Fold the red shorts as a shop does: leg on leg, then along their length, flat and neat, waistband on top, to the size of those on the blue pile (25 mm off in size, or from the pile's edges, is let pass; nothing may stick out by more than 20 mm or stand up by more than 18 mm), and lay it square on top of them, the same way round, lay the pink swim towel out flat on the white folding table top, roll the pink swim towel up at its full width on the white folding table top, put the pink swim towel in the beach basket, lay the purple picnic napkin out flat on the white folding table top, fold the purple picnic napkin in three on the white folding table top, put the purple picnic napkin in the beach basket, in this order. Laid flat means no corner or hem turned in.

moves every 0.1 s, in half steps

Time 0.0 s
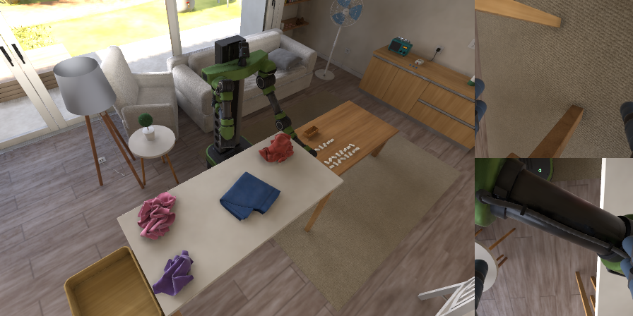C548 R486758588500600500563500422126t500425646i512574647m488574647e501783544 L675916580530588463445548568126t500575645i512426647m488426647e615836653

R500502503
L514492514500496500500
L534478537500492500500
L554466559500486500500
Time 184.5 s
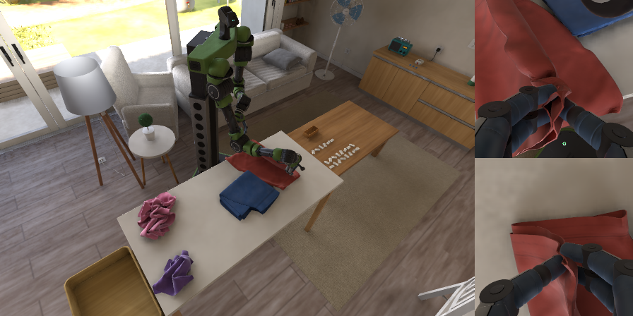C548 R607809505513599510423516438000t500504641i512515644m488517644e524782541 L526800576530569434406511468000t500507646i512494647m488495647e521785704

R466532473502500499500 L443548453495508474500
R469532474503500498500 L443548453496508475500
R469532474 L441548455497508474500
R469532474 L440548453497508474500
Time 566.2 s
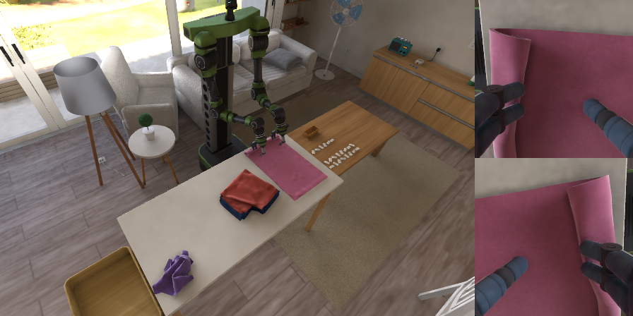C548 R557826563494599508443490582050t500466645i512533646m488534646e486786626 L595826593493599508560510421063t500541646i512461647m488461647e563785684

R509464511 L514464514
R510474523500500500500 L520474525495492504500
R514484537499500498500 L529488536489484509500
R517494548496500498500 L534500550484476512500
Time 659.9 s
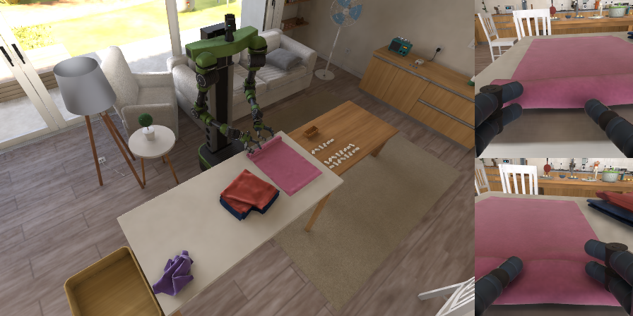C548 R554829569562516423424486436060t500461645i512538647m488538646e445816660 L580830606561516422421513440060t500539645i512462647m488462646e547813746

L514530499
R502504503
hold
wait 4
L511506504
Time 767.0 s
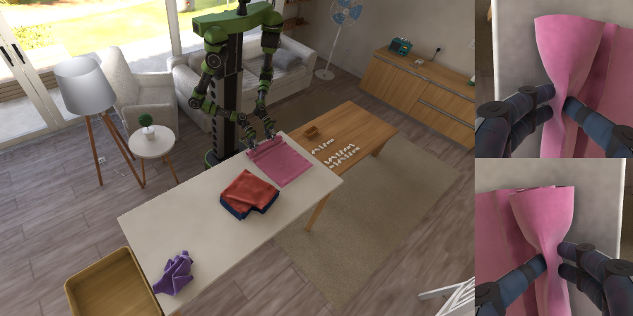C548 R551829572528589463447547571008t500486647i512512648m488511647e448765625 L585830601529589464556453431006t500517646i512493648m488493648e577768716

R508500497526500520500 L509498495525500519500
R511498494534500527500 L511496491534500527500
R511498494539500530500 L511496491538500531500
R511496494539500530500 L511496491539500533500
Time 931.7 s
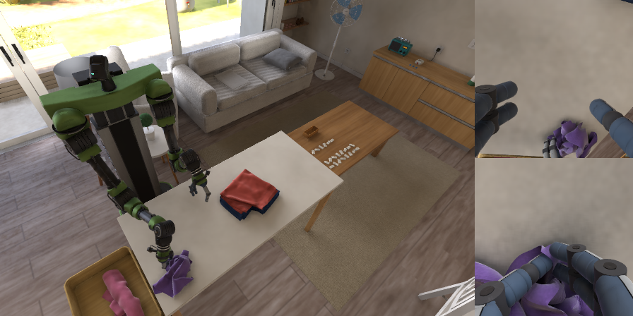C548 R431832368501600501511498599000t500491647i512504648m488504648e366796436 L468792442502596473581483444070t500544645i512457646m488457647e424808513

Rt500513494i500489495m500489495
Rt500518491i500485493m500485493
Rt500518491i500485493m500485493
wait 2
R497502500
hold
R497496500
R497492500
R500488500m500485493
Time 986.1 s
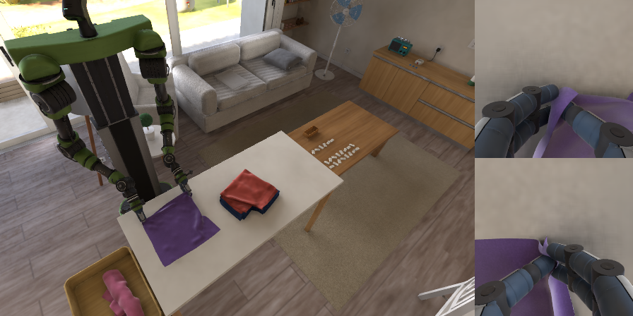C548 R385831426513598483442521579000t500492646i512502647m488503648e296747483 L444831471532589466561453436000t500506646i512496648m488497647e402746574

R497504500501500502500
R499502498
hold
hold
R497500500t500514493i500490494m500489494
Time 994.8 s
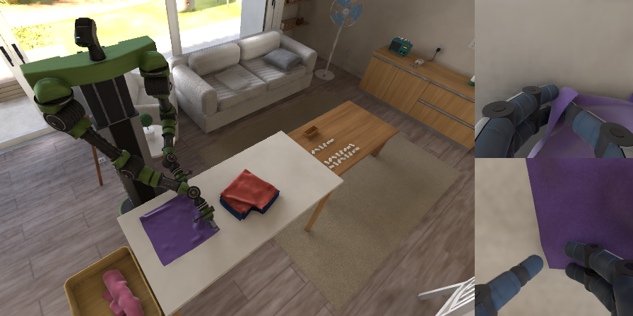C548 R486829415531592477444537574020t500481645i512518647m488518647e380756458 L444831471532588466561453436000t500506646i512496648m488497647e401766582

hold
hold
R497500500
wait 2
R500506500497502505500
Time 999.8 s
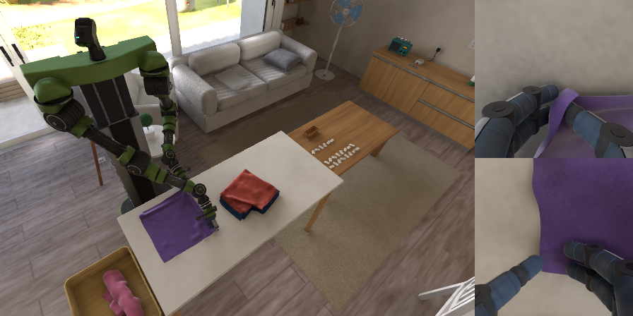C548 R487831416521593469444537574021t500481645i512518647m488519647e389747459 L441832478529591470564458435000t500507646i512496648m488497647e402763588

L493492501531496529500t500516500i500484499m500483500
L492496503531498529500t500517500i500481499m500480500
Rm500502501 L491498502528498529500t500514501i500484500m500484501
Rm500502501 L490502503527498527500t500506500i500492500m500492500
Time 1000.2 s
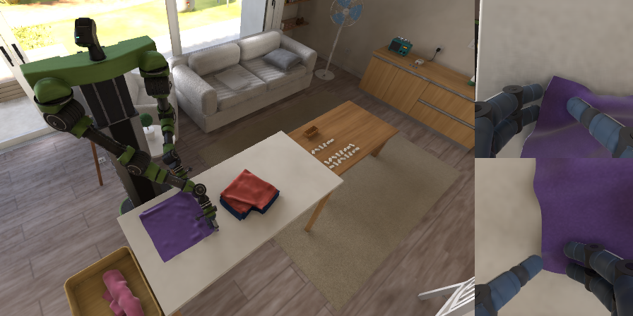C548 R487831416521593469444537574020t500481645i512518647m488518647e390747459 L439831480515598486570479432027t500523645i512479646m488479646e398766582

L490504503524498527500t500501500m500498500
L489504509518498519500
L489504511511500511500
L488504514i500501500
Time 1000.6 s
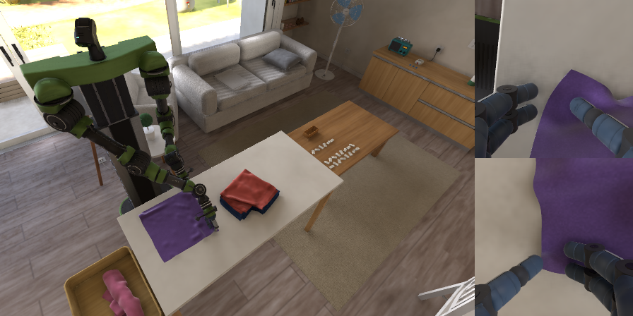C548 R487832416521593469444537574020t500481645i512518647m488518647e390747459 L438832481503600497572495431031t500525646i512476646m488477647e396768577

L488504514
L487504516
L487504516
L487502516
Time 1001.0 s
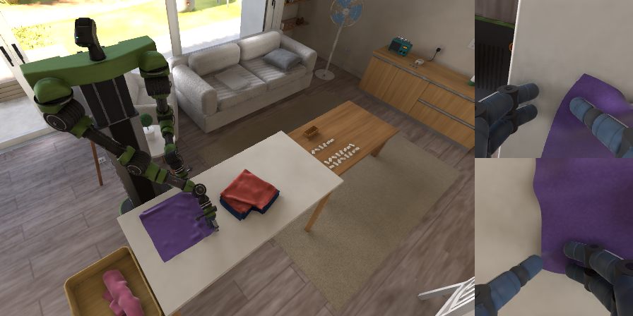C548 R487832416521593469444537574020t500481645i512518647m488518647e390747459 L436832484503600498572496431030t500524646i512477646m488477647e396767579

Rm500503501 L486502518
L485500520
L483502521
L485500520
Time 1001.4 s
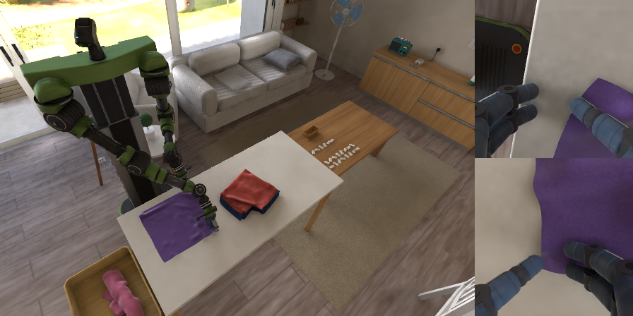C548 R487832416521593469444537574020t500481645i512518647m488518647e390747459 L434832487503600498572496431030t500524646i512477646m488477647e396765583

L484498518
L486482511
L486464501
Rm500504501 L488452494
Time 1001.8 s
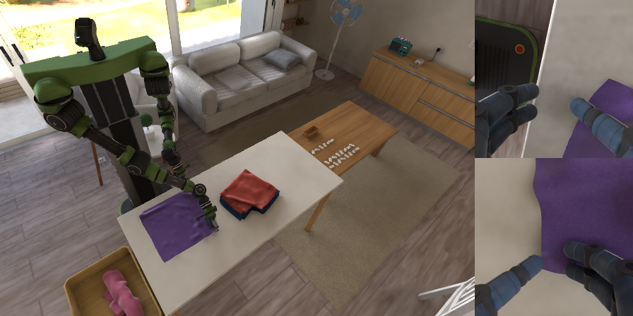C548 R487832416521593469444537574020t500481645i512518647m488518647e390747459 L431830490503600497572496431030t500524646i512477646m488477647e397764586

L491446492500500500500
L500440487499498498500
L510434480496498495500
L519430475495498494500
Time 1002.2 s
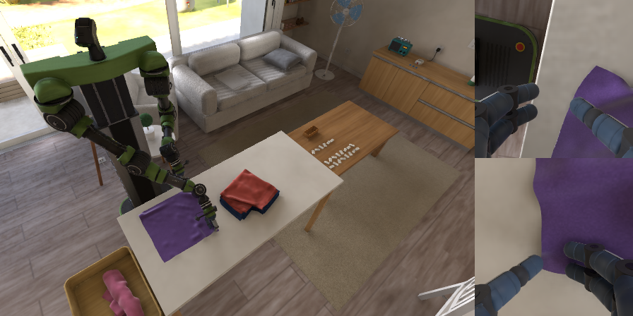C548 R487832416521593469444537574020t500481645i512518647m488518646e390747459 L431821488504600497572495431030t500524646i512477646m488477647e399764586

L520434474495498494500
L517452479496498495500
hold
hold
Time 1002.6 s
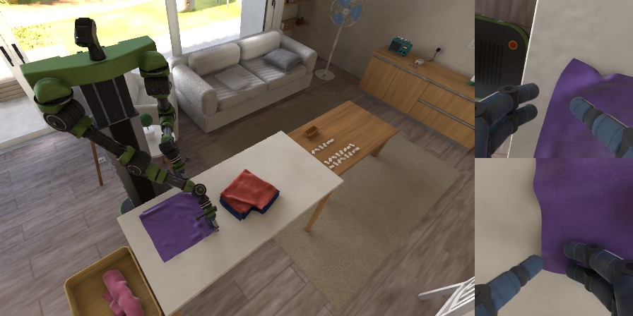C548 R487832416521593469444537574020t500481645i512518647m488518646e390747459 L434812485507600494573491432030t500524646i512477646m488477647e398765583

hold
Rm500504502
L499500498
R496498498502500499500t500491500i500509500m500514501
R495490497502498496500t500490500i500510500m500517501
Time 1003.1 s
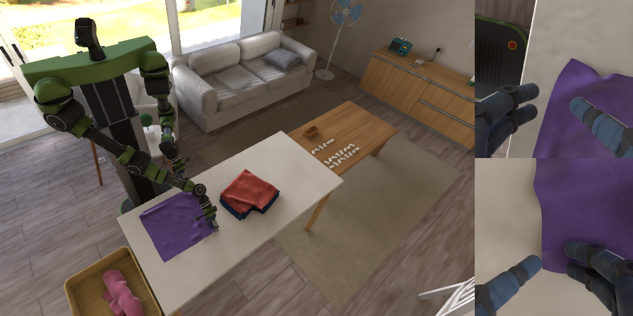C548 R487831416521593469444537574022t500479645i512519647m488519647e389747459 L434812485507600494573491432030t500524646i512477646m488477647e398766583

R493480498503496495500m500518500
R492474499505496493500m500515500
R478468497505498493500
R452464494506500495500m500497500
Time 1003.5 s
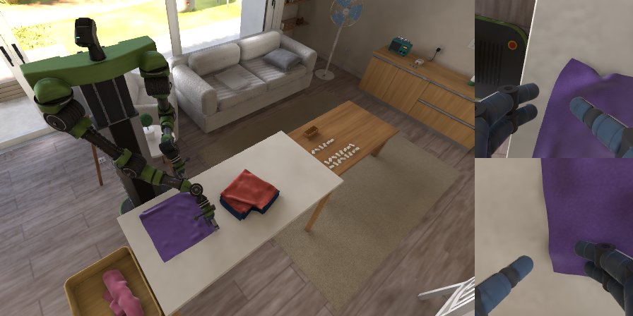C548 R485827416524593472444537574044t500471645i512528647m488537647e382754459 L434812485507600494573491432030t500524646i512477646m488477647e398766583

R426462490508502497500m500492500
R412460488509504498500
R409460488509504498500
R409460488509504498500m500497500
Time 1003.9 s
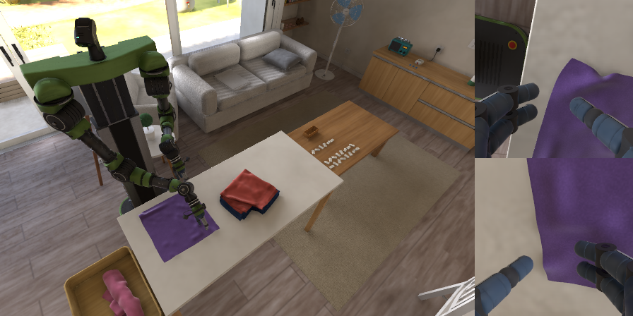C548 R472821414525594476446534577041t500471645i512528647m488529647e366765461 L434812485507600494573491432030t500524646i512477646m488477647e398765583

R408460486510504500500
R406460488510504500500
R401464491507504502500
R393472500507504505500
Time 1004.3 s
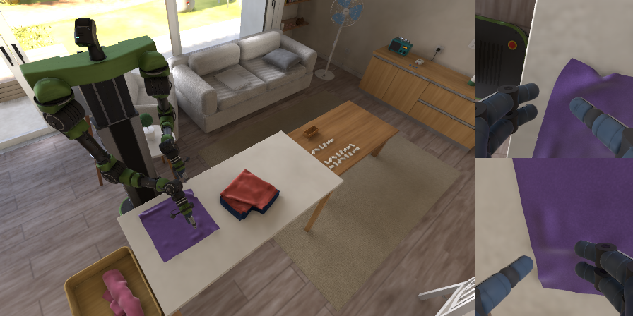C548 R456814413525595480448531580040t500471645i512528647m488528647e352771462 L434812485507600494573491432030t500524646i512477646m488477647e398765583

R384480505505504509500
R378484510506504511500
R376488511504504512500
R376490511506504513500
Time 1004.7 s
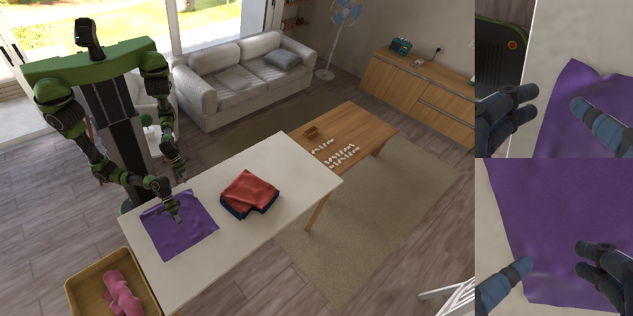C548 R439812415521596482448527581040t500471645i512528647m488528647e338775466 L434812485507600494573491432030t500524646i512477646m488477647e398765583

R378490510506504513500
R381490510506506513500 L499500498
R381488510504506512500
R381488510504506512500
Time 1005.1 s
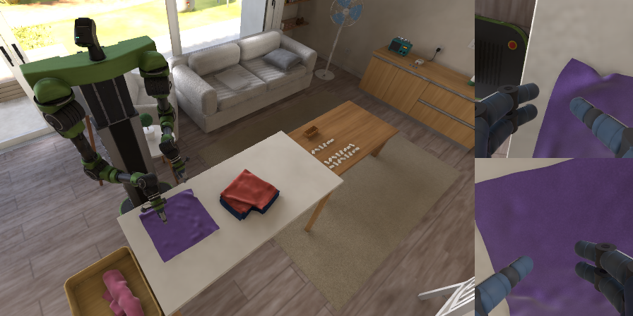C548 R417810417513598484449520584040t500471645i512528647m488528647e324776470 L434812485507600494573491432030t500524646i512477646m488477647e398765583

R399490508503504510500
R434494504503502508500
hold
hold
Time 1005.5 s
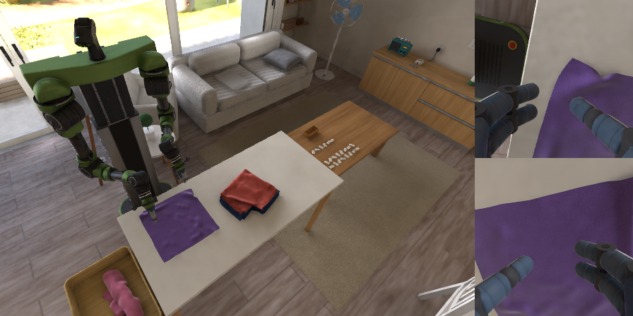C548 R407808418509599485449517584040t500471645i512528647m488528647e315776474 L434812485507600494573491432030t500524646i512477646m488477647e398765583

hold
hold
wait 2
R502502496
hold
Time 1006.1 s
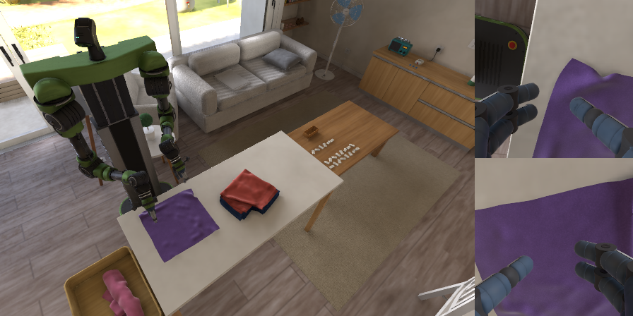C548 R407808418509599485449517584040t500471645i512528647m488528647e316776474 L434812485507600494573491432030t500524646i512477646m488477647e398765583

hold
hold
R498502497
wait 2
R472510507506498501500t500495500i500505500m500505500
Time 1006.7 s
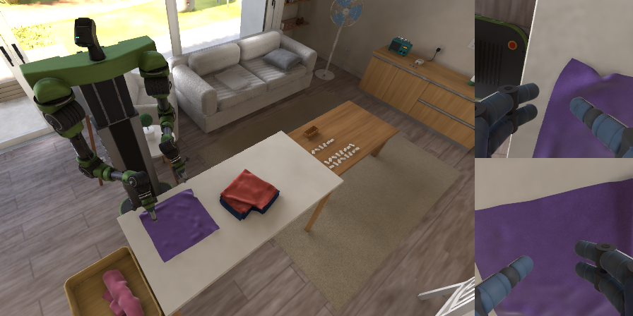C548 R407809418509599485449517584040t500471645i512528647m488528647e316776474 L434812485507600494573491432030t500524646i512477646m488477647e398765583

R446516515510496503500
R422522521515496503500
R413524525515496503500
R410524525517496502500
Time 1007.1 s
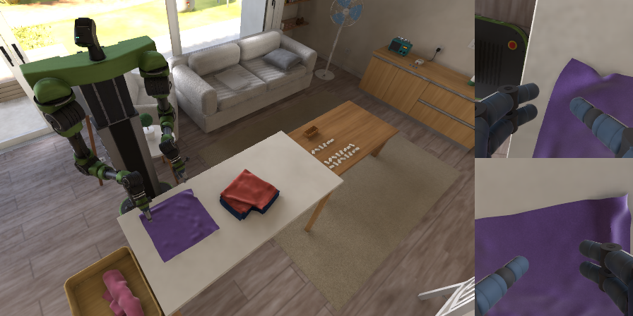C548 R397811421508599492447511584049t500466645i512533647m488532647e308775478 L434812485507600494573491432030t500524646i512477646m488477647e398765583

R413524525515494503500
R412524524517494502500
R416524523515496503500
R438516516512496503500
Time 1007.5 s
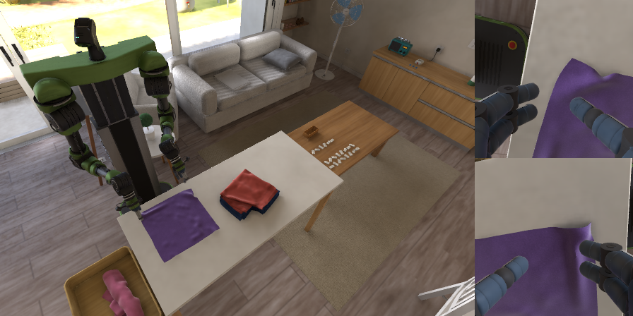C548 R383815425507600501445503583049t500466645i512533647m488533647e298772487 L434812485507600494573491432030t500524646i512477646m488477647e398765583

R465510507507498502500
hold
hold
hold
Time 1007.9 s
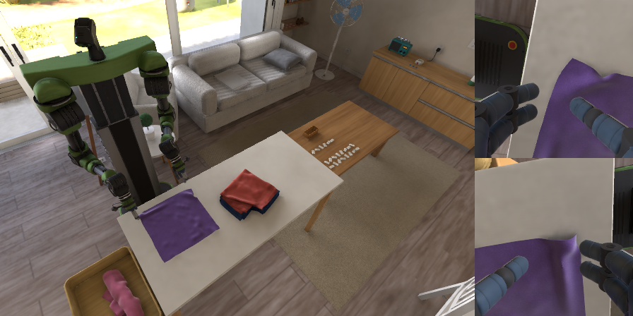C548 R378816427506600504444500583049t500466645i512533647m488533647e297771490 L434812485507600494573491432030t500524646i512477646m488477647e398765583

R511508501500498503500t500498500i500502500m500502500 L517512479502504503500t500504500i500495500m500496500
R524516504499498506500 L536524461505508506500t500512500i500487500m500487500
R533522507498496507500 L553534445508512507500t500520500i500479500m500479500
R539524507499496508500 L558536441509514508500t500520500i500480500m500480500
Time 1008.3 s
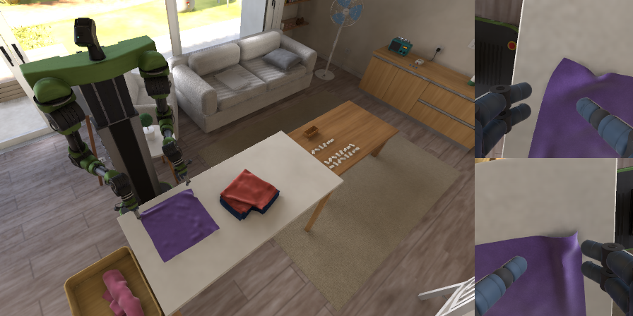C548 R381818428503600503443499582052t500465645i512534647m488534647e298772487 L438815481504600496571494430050t500534646i512467647m488467647e396769576

R537524509498496507500 L561536442509516508500
R536524510498496507500 L558536444509514508500
R528528506 L547540456
R521534501500498503500 L531544468502506503500
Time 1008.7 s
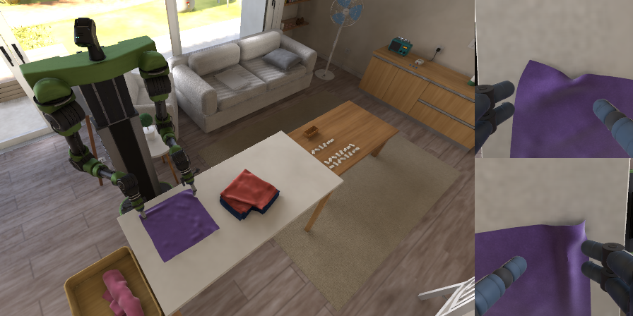C548 R387822429499600502441498581053t500464645i512534647m488534647e301773482 L448821472499600501565501424077t500548646i512454647m488454647e397774561

R514536499 L518546478m500499500
R510538497 L512544483
R504532499500500500500 L507538489
R502528499 L503530495
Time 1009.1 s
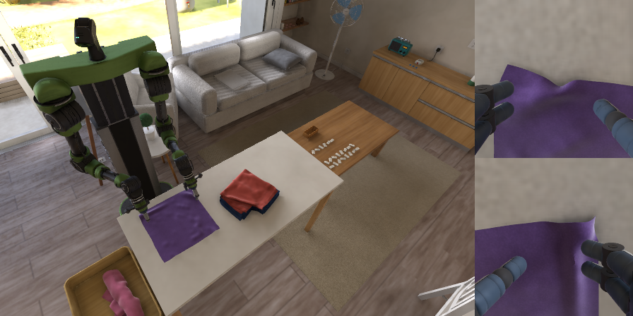C548 R389827429498600502441497581053t500464645i512534647m488534647e302774481 L450828469499600501564502423077t500548646i512454647m488453647e399774557

R498522501 L499524498
R497520502 L497520500
R496518501 L497518500
R496514501 L497516500
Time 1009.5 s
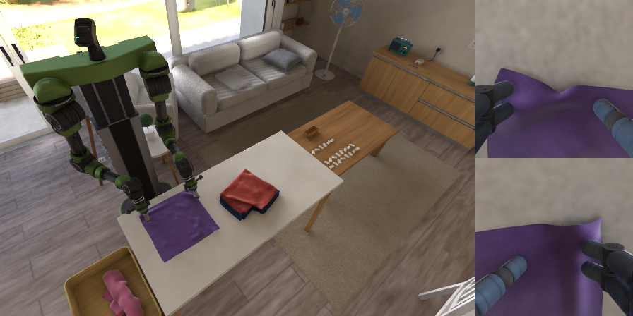C548 R389831430498600502441497581053t500464645i512534647m488534647e302774481 L450831469499600501564501423077t500548646i512454647m488453647e399774558

R496514501 L499512498
R496512501 L499512498
hold
hold
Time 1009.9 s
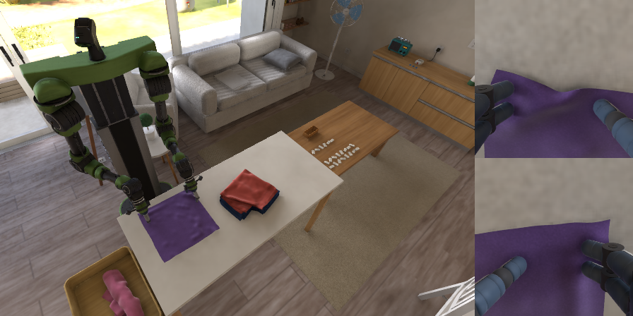C548 R388832430499600502441498581053t500464645i512534647m488534647e301774481 L450833469499600501564501423077t500548646i512454647m488453647e399774558

hold
hold
Li500493500m500493500
hold
Li500493500
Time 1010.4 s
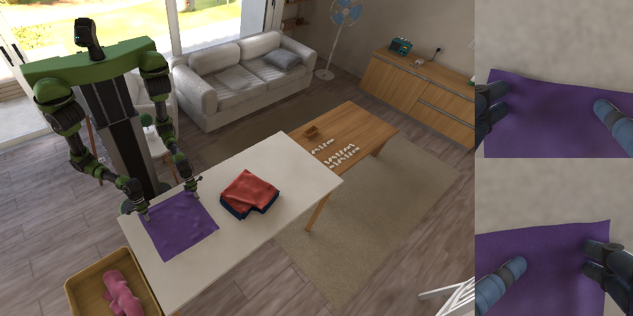C548 R388833430499600502441498581053t500464645i512534647m488534647e301774481 L450833469499600501564501423083t500548646i512448647m488448647e398774558

Lm500497500
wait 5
Ri500508500m500508500
hold
hold
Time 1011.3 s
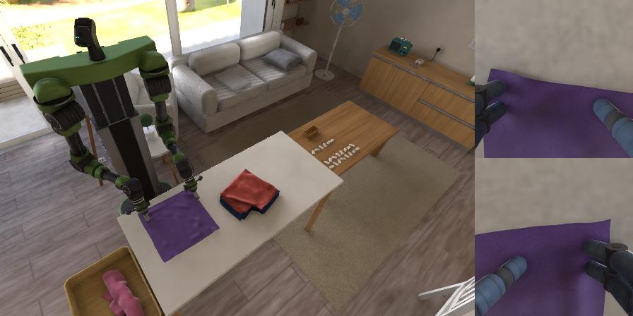C548 R388832430499600502441498581058t500464645i512539647m488539647e301774481 L450833469499600501564501423085t500548646i512446647m488446647e398774558

hold
Rm500502500
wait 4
R500494497 L499496498
R500488497 L499488498
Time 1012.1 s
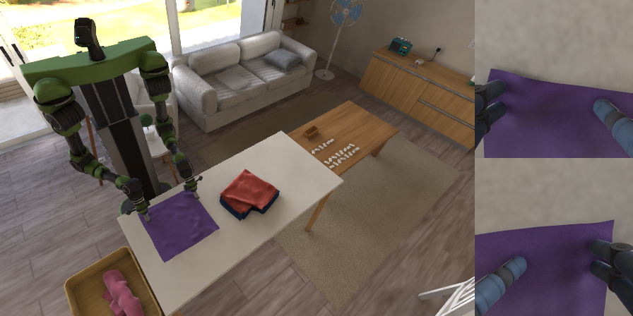C548 R388832430498600502441498581061t500464645i512542646m488543647e301774481 L450833469499600501564501423085t500548646i512446647m488446647e398774558

R500482497 L499480498
R498478497 L498476501
R489466493499502498500 L497464510499496498500
R479452486496504498500 L498454520498492497500
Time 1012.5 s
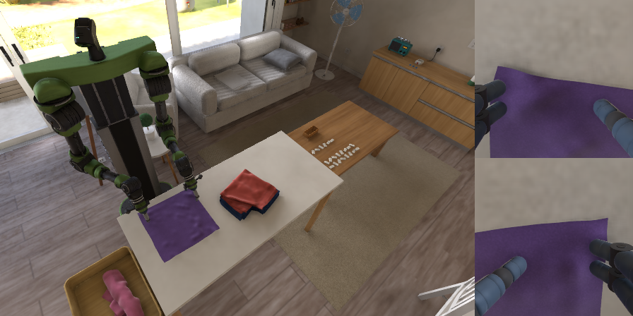C548 R388829430499600502441498581061t500464645i512542646m488543647e301773481 L450829470499600501565501424085t500548646i512446647m488446647e398774558

R470444481495506497500 L498444530496490495500
R467438478492506496500 L496440534495490494500
R464438477493506495500 L497438535495490494500
R467442478492506496500 L496440531495490494500
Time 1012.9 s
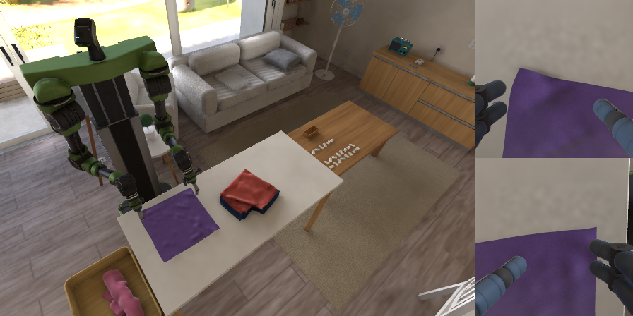C548 R383819427501600498444502583061t500464645i512542646m488543647e298772485 L450820475502600498569497427085t500548646i512446647m488446647e395772564

R476458483495504497500 L496456521
hold
L498492501
L500498497500500500500
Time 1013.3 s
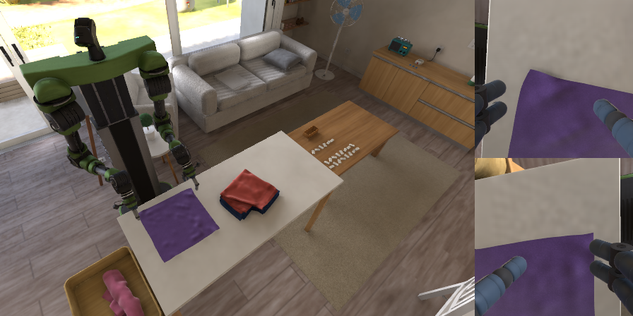C548 R380814425503600496445505584061t500464645i512542646m488543647e297772487 L449814478504600496571495430085t500548646i512446647m488446647e393771567

hold
hold
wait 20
R503518508503498500500t500505500i500492500m500492500 L493520495501502502500t500492500i500508500m500508500
R506536518505496503500i500488500m500488500 L488538494504506505500t500488500i500512500m500511500
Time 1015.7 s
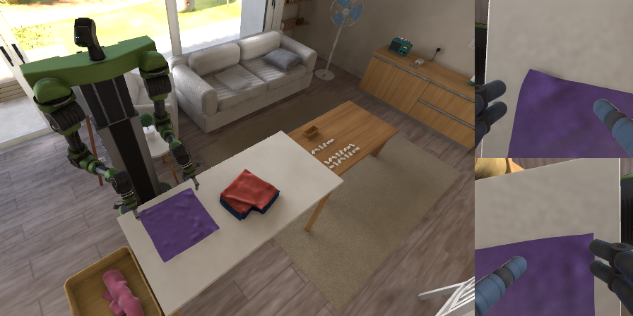C548 R380814425502600496445505584061t500464645i512542646m488542647e297772487 L450814478504600496571494429085t500548646i512446647m488446647e393771567

R508552527507494505500i500488500m500488500 L483552491507510505500t500488500i500512500m500511500
R511556530508494507500i500494500m500494500 L483556491508510507500t500488500i500512500m500511500
R511558530509494505500t500506499m500498499 L481558489507510505500t500490500i500512500m500512500
R511556530509494505500t500503500i500497500m500496500 L483558491507510505500t500495500i500512500m500512500
